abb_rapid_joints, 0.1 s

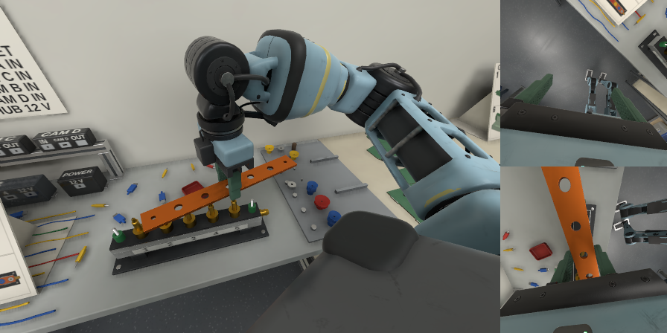R joints 128 47 -79 119 -75 102 -7, 422 -195 168, -1 -1 -100, -99 15 1, 40. L joints 149 58 -83 112 119 -113 61, 399 290 292, 0 0 -100, 0 -100 0, 110. Torso joints 379. Base. Head -40 40. Camera 190 -55 441, 59 -49 -64, -64 -77 0
T_ROB_R: MoveAbsJ [128.2,46.6,-79.3,118.8,-75.4,102.4,-7.2], vmax, fine, tool0;
T_ROB_R: g_MoveTo 39.9;
T_ROB_L: MoveAbsJ [149.4,58.0,-83.0,111.6,119.0,-113.3,60.8], vmax, fine, tool0;
T_ROB_L: g_MoveTo 110.0;
Set_torso [379.0];
Set_base [0.0,0.0,0.0];
Set_head [-39.9,40.0];

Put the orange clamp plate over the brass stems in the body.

T_ROB_R: MoveAbsJ [130.3,38.9,-81.2,116.0,-74.8,100.3,6.7], vmax, fine, tool0;
T_ROB_R: g_MoveTo 30.0;
T_ROB_L: MoveAbsJ [149.7,58.0,-82.8,111.5,119.1,-113.4,60.9], vmax, fine, tool0;
Set_torso [377.5];
Set_base [0.0,0.1,0.0];
